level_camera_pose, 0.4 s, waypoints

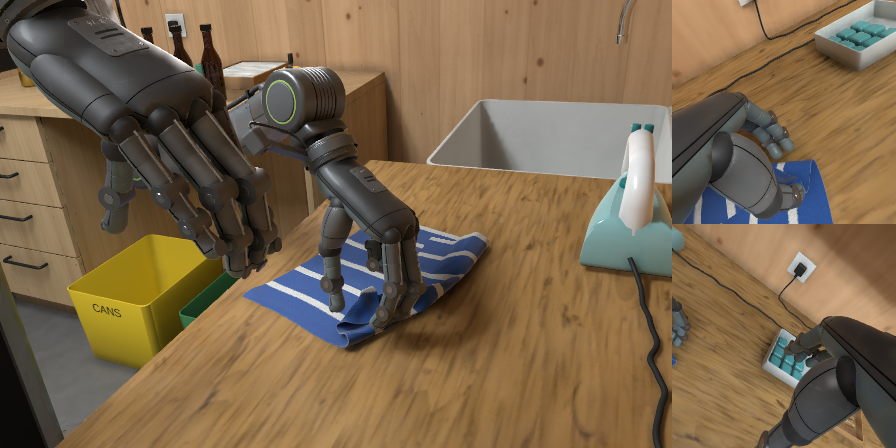R -128 185 398, 0 100 0, 91 0 -41, 114, tips 18 -13 147, 25 124 148, 5 125 149, -15 125 145, -33 123 122. L -1 374 562, -17 97 -20, -83 -3 55, 41, tips 18 -26 148, 28 -85 149, 8 -85 149, -12 -48 78, -26 -46 71. Camera 410, -3 43 90, 100 7 0
R468546350500600500591500459114t500500500i500500500m500500500r500500500l500500500 L500593391483597480417497555041t500500500i500500500m500500500r500500500l500500500

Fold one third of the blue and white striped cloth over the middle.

L487593404480595477429502570041i500501501
